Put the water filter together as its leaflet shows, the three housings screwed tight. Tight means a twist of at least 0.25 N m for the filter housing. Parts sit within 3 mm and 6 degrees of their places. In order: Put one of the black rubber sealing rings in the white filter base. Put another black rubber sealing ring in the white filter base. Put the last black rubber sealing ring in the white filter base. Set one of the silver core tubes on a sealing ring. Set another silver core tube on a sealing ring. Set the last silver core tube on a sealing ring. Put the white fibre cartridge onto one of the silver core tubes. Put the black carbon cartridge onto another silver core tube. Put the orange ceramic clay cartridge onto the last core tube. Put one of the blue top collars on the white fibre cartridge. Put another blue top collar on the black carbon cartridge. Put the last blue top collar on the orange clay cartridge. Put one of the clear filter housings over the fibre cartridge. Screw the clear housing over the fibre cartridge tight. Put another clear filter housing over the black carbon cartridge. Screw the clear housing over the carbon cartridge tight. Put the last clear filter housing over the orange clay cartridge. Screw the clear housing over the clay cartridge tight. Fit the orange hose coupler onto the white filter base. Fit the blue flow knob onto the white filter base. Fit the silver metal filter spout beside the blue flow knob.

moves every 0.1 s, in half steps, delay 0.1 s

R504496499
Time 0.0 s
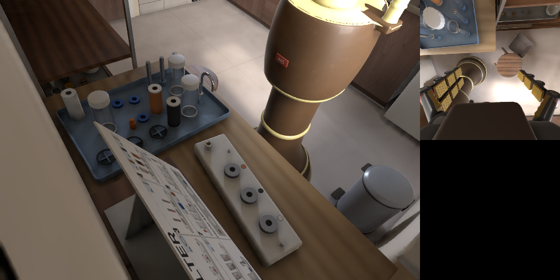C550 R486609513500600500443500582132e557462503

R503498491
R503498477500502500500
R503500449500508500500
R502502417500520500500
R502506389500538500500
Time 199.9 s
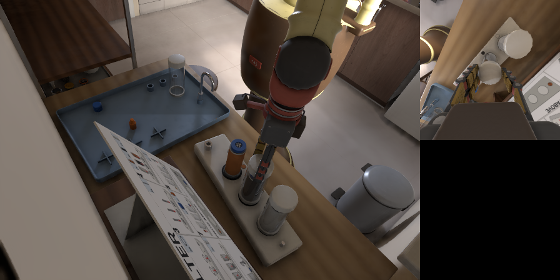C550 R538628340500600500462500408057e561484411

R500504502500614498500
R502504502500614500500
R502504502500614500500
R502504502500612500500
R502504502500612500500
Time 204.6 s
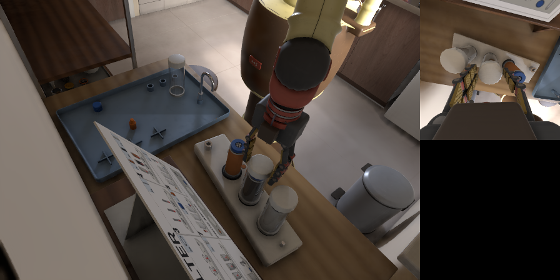C550 R539629340500600500418500557066e561484411

R501496504498390498500
R501498504500390500500
R501496504500388502500
R500496502498388500500
R500496502498388500500
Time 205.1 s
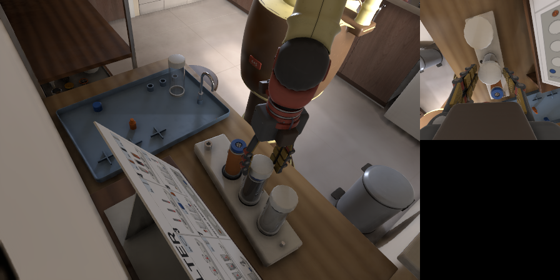C550 R538629340500600500407500463066e561484411

R501496504500390500500
R501496504500390500500
R500496502500388500500
R500496502498388500500
R503496504498388500500
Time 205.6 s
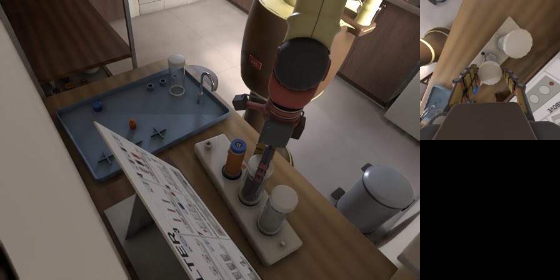C550 R538629340500600500479500402066e561484411

R501496504500390500500
R501496504500390500500
R500496502500388500500
R501498504500396500478
R501496504500432500500
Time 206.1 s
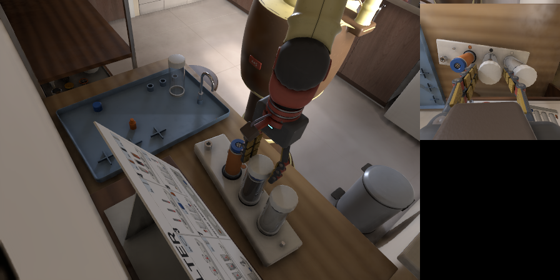C550 R538629340500600500569500428066e561484411

hold
R501496504498496498500
hold
R500496502500500500500
hold
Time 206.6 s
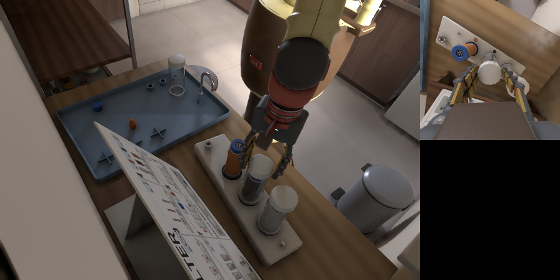C550 R538629340500600499588499452060e561484411

hold
hold
hold
hold
hold
R500496502500544502500
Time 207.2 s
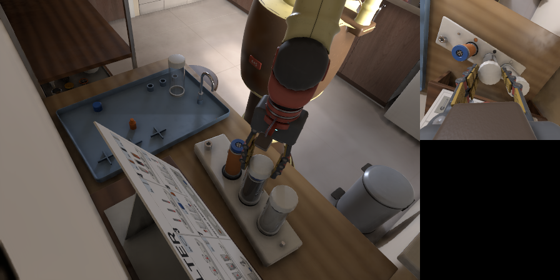C550 R538629340500600500588500452057e561484411

R500496502500586502500
R500496502500610502500
R500496502500612502500
R500496502500614500500
R500496502502612500500
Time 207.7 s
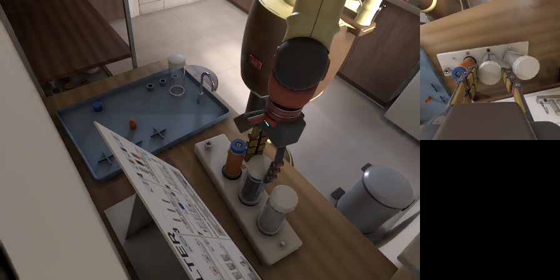C550 R538629340500600499529499404057e561484411

R500496502502612500500
R500496502502612500500
R500496502502612500500
R501496504502612500500
R501496504502612498500
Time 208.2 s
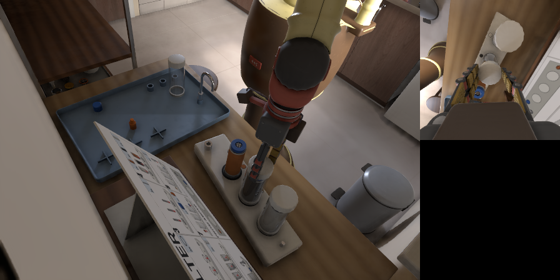C550 R538629340499600499437499423057e561484411

R501496504502612498500
R501496504502612498500
R503496504500612498500
R503496504500612498500
R503496504500612498500
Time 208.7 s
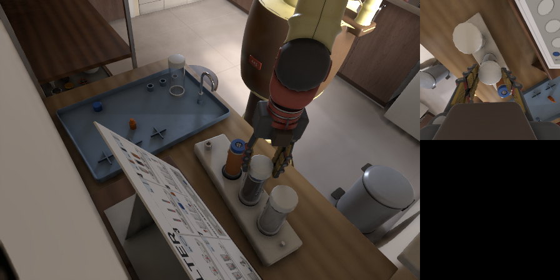C550 R538629340499600500400499510057e562484411

R503496504500610498500
R503496504500610498500
R503496504500612498500
R502496502500612498500
R502496502500612498500
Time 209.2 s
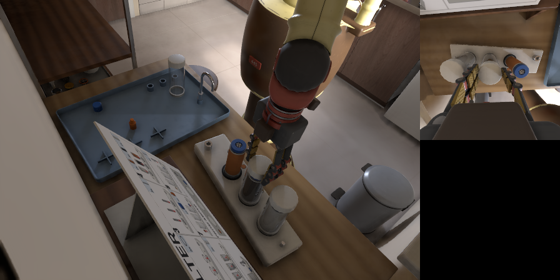C550 R538629340499600500453499588057e562484411

R502496502498612498500
R502496502498612500500
R502496502498612500500
R502496502498612500500
R502496502500612500500
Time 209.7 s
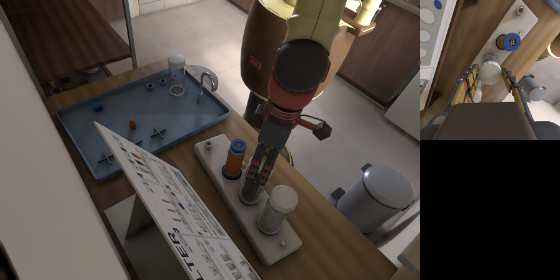C550 R538629340500600500547500588057e561485411

R502496502500612500500
R502496502500610500500
R502496502500610500500
R502496502500604500515
R502496502500570500509
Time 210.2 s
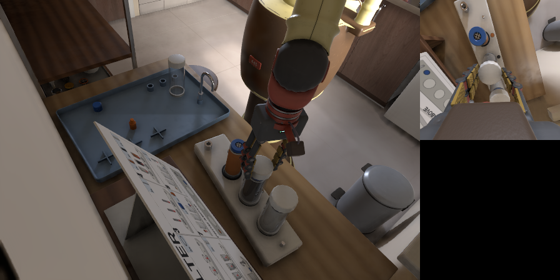C550 R538630340500600500599500511057e561485411

hold
hold
hold
hold
R499496504500492500500
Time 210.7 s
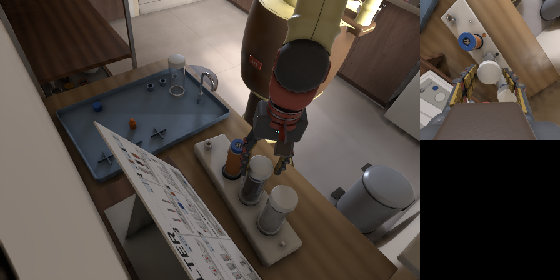C550 R539629340500600500599500490066e561485411

R499496504498458500500
R500496502498420500500
R501496504500396500500
R501496504500392500500
R501496504500392500500
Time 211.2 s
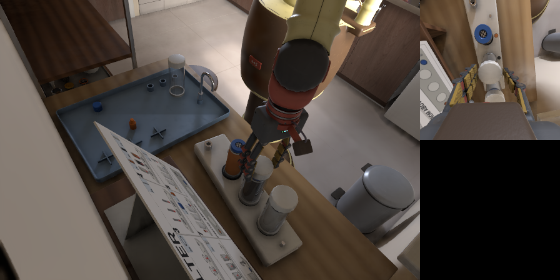C550 R539629340500600500589500545066e561484411

R500496502500396500500
R500496502500416500500
R501498504498444500479
R501496504498472500500
R501496504500490500500
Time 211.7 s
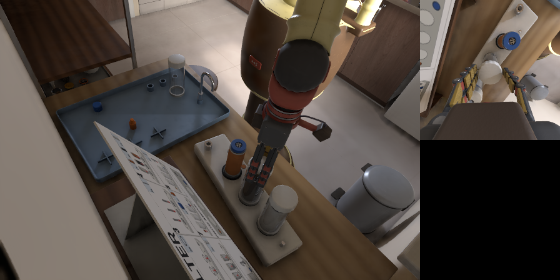C550 R538630340500600500538500592066e561485411

hold
hold
hold
hold
hold
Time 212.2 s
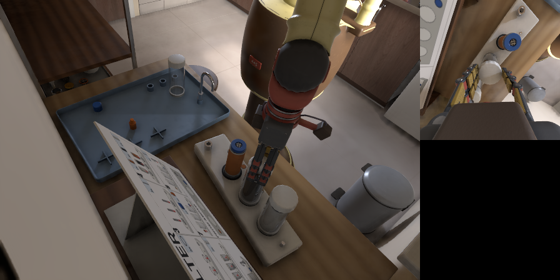C550 R538630340500600500537500593058e561485411

R500496502500508500500
R500496502500546500500
R500496502500590500500
R500496502500614500500
R500496502500616500500
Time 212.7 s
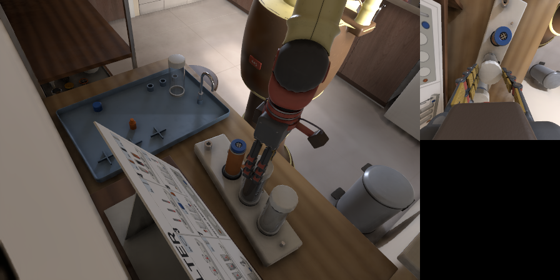C550 R538630340500600500571500571057e561485411

R501496504500606500500
R501496504500590500500
R501496504500556500500
hold
hold
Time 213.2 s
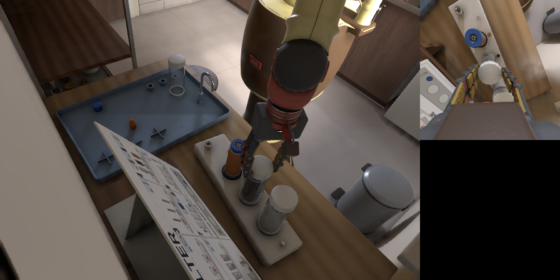C550 R538630340500600500600500508058e561485411

hold
R502496502500508500515
R502496502500508500509
hold
hold
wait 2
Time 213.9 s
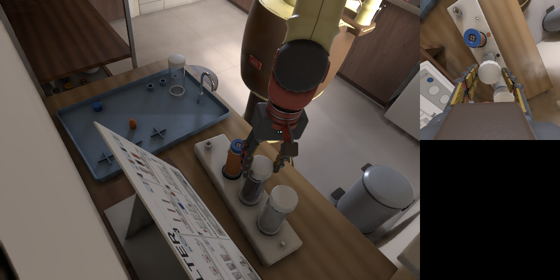C550 R539630340500600500600500506064e561485411

hold
R499496504
R499490504
R499476506
R496458513
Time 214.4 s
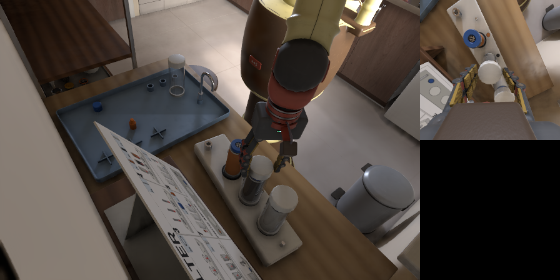C550 R538629340500600500600500505066e561484411

R489440524500498500500
R477434548500492500500
R461436579500484500500
R449452607500466500510
R439470622500446500500
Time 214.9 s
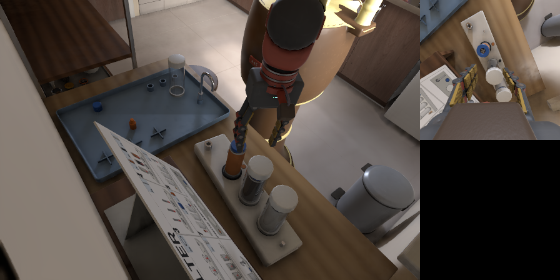C550 R533615351500600499599500513066e561474421

R437490631502432500500
R436502629502424500500
R436510629502420502500
R436516629502418502500
R437520631502418502500
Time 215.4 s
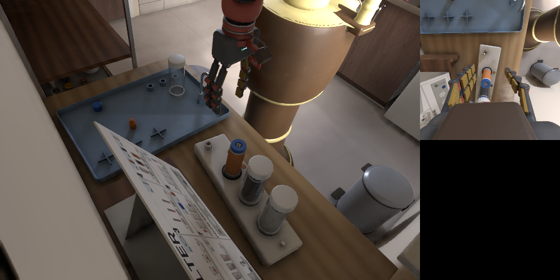C550 R516615383500600499573500568076e555465439

R437524631502418502500
R436526629500418502500
R436526629500420502500
R436526629502420502500
R437526631502420502500
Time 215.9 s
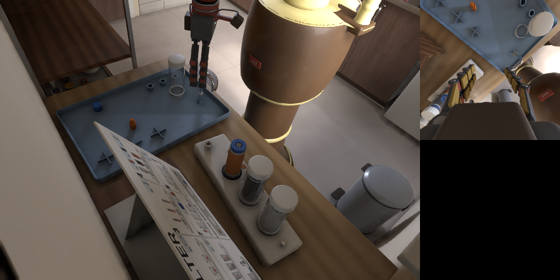C550 R500621415500600499511501599076e546464453

R436526629502424502500
R438526625502434502500
R444524613502452502500
R454520596502470502500
R464514572503484504500
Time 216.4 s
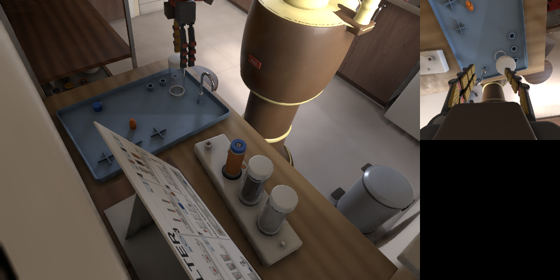C550 R485628445501600499457502590076e534467465

R477508546
R487502524
R497500509
hold
hold
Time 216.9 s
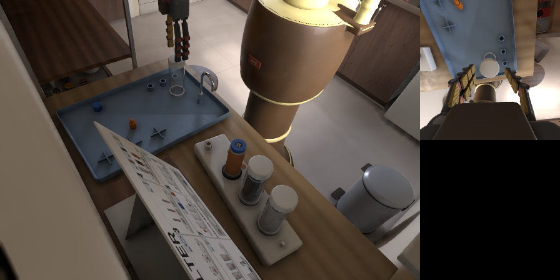C550 R481630454500600500453500588076e530469470

hold
R504512501
R504526501
R504538501
R502536500
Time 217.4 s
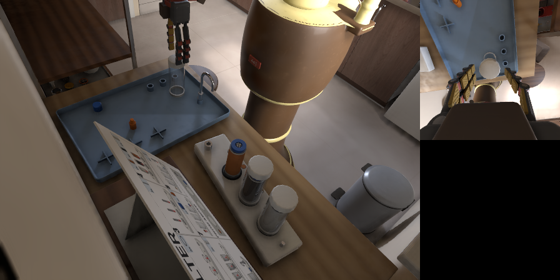C550 R481634454500600500453500588076e528471469

R502528502
R502518502
R502508502
hold
hold
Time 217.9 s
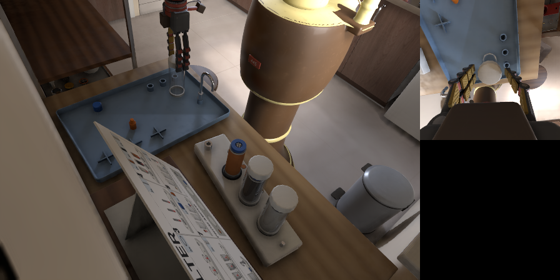C550 R481640454500600500453500588076e524475468

R502496502500500500469
hold
hold
hold
hold
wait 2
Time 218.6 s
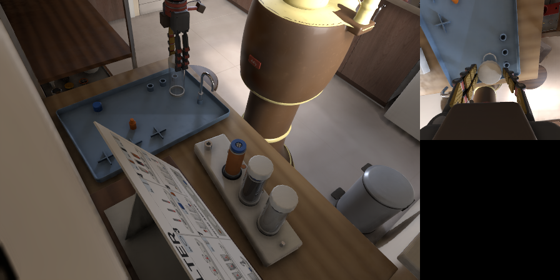C550 R481640454500600500453500588062e524475468

hold
hold
hold
hold
hold
R502482500
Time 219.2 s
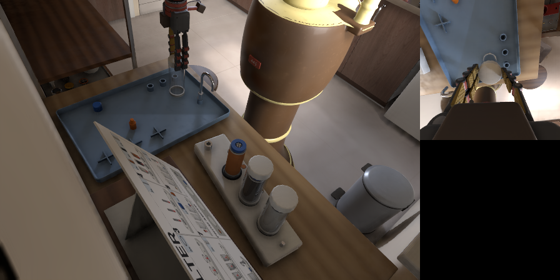C550 R481640454500600500453500588057e524475468

R502462500
R503430495
R508404489
R513386476
R521384465
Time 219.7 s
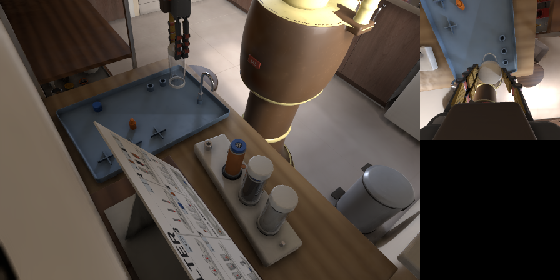C550 R482625452499600500453500588057e532467470

R527390451
R529396439
R536406428
R539416419
R544426413
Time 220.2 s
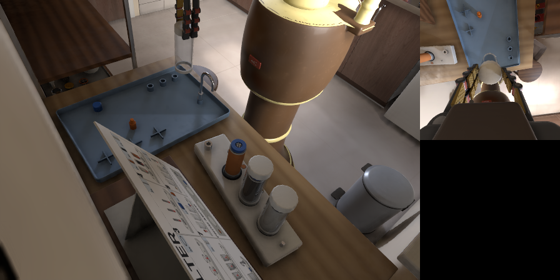C550 R489599438499600501453499588057e552454471

R547434408
R550446404
R552456399
R553470395
R553480393
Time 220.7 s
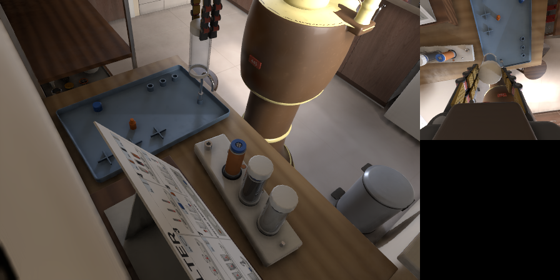C550 R501586413499600501453499588057e562450468

R555492393
R555502393
R555510395
R553518395
R553526397
